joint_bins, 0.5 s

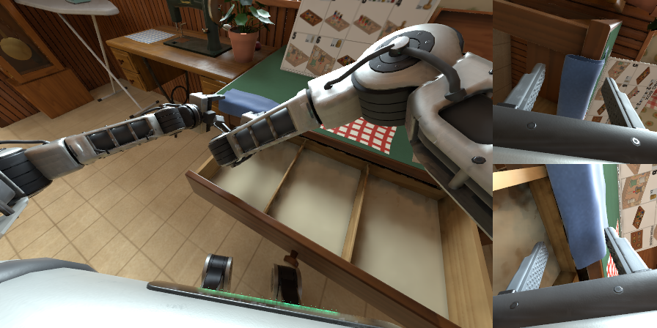R joints 96 -13 -127 84 -137 96 43, 533 11 764, 86 -38 -35, 32 -14 94, 70. L joints 51 50 -67 99 15 -25 -36, 610 175 764, 86 -38 -34, 31 -14 94, 70. Torso joints 235. Base. Head 8 52. Camera 114 10 1101, 61 9 -79, 14 -99 0

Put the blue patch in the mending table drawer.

128 133 125 117 124 115 121 162 141 114 120 108 138 132 121 161 128 128 128 128 128 128
